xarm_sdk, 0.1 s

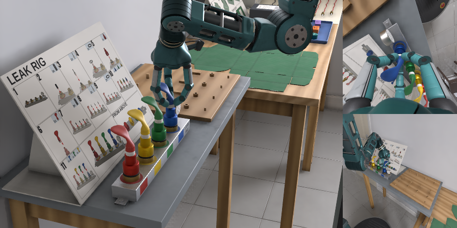R 400 34 99, 0 0 -100, -30 95 0, 11, tips 0 -12 151, 11 6 152, -15 9 152. Base. Camera 262 1167 605, 11 -90 -43, -99 -12 0
arm.set_servo_cartesian([400.1, 33.7, 98.7, 179.8, -0.1, -162.5])
arm.set_gripper_position(64)
arm.move_thumb(0.0, -11.8, 150.9)
arm.move_index(10.7, 6.2, 151.7)
arm.move_middle(-15.1, 8.7, 152.3)
base.move(0.0, 0.0, 0.0)

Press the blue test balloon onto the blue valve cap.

arm.set_servo_cartesian([401.0, 34.2, 94.7, 179.7, -0.1, -162.5])
arm.set_gripper_position(94)
arm.move_thumb(-2.0, 8.1, 138.3)
arm.move_index(-20.4, -3.9, 130.2)
arm.move_middle(19.9, -10.3, 124.3)
base.move(-0.1, 0.0, 0.0)
